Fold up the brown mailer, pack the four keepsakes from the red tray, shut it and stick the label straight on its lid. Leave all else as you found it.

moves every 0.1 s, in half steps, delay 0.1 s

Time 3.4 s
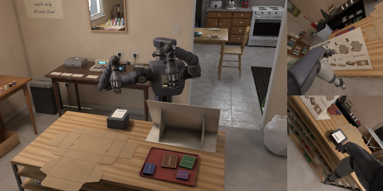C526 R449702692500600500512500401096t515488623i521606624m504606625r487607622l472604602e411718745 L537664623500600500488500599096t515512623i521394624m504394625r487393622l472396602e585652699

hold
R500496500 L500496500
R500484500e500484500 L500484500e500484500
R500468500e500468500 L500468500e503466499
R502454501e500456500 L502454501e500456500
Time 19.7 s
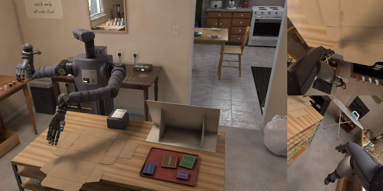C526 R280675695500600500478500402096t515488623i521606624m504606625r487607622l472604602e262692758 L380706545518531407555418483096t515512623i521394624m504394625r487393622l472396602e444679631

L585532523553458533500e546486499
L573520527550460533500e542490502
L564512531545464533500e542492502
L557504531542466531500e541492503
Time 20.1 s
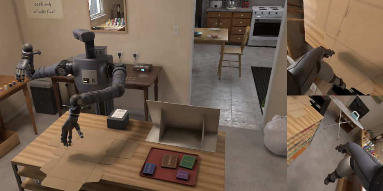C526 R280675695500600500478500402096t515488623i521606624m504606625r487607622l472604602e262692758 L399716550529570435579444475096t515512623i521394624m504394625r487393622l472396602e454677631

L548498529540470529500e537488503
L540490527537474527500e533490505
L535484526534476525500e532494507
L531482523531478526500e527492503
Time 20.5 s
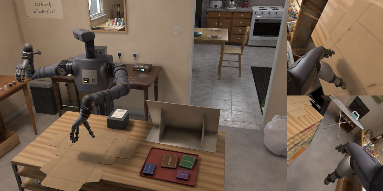C526 R281675695500600500479500402096t515488623i521606624m504606625r487607622l472604602e262692758 L409716558523591465593469482096t515512623i521394624m504394625r487393622l472396602e463675632

L527482521528482523500e524492504
L524482518524484518500e523494506
L519482515521486516500
L516482513517488514500
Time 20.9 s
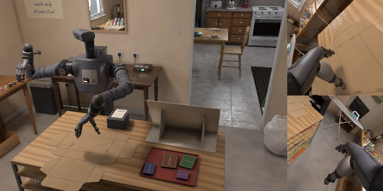C526 R281675695500600500479500402096t515488623i521606624m504606625r487607622l472604602e262692758 L415713563510599487599488491096t515512623i521394624m504394625r487393622l472396602e468673633

L514486512514492512500
L512488508511494509500
L508492506507496507500
L503496502e506494502
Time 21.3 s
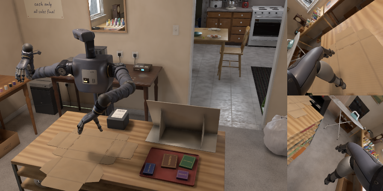C526 R280675695500600500479500402096t515488623i521606624m504606625r487607622l472604602e262692758 L418709566502600498600498497096t515512623i521394624m504394625r487393622l472396602e471674634

L502498501502500501500
L500498500
hold
hold
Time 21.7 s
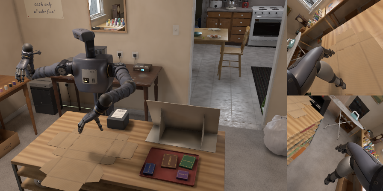C526 R280675695500600500478500402096t515488623i521606624m504606625r487607622l472604602e262692758 L418709567500600500600500498096t515512623i521394624m504394625r487393622l472396602e472673634

hold
R500500500
R498502499499500497500
R496504495498502496500
R496506492497502493500e501514491
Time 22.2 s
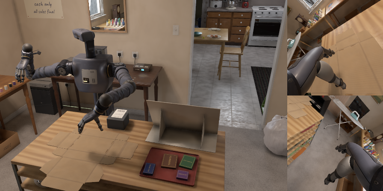C526 R280676695501600500478500402096t515488623i521606624m504606625r487607622l472604602e262692758 L418709567500600500600500498096t515512623i521394624m504394625r487393622l472396602e472673634

R493508488497502491500e501522488
R492510483493502488500e504526486
R493512478493502486500e506528487
R494514477493502486500e507532483
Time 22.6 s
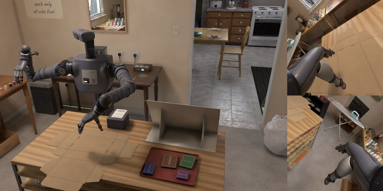C526 R279677692508600496477498403096t515488623i521606624m504606625r487607622l472604602e263696756 L418709567500600500600500498096t515512623i521394624m504394625r487393622l472396602e471673634

R496516471492500483500e508536477
R496518463491500482500e510540471
R498520456492500480500e511542462
R503520449492498480500e511542455
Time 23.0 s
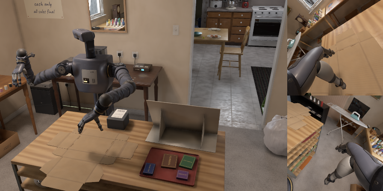C526 R279681685521597490476496403096t515488623i521606624m504606625r487607622l472604602e264704751 L418709567500600500600500498096t515512623i521394624m504394625r487393622l472396602e471673634

R508518441490496479500e514540447
R515516431490494479500e517540439
R525514423490490479500e519536428
R535510415491488482500e522532421
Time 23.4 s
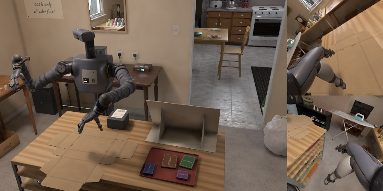C526 R281684671537592485479493402096t515488623i521606624m504606625r487607622l472604602e267712740 L418709567500600500600500498096t515512623i521394624m504394625r487393622l472396602e471673634

R547504408489486483500e524526413
R560496406491486484500e528518408
R575498406497486483500e531512407
R590504408508490481500e532502408
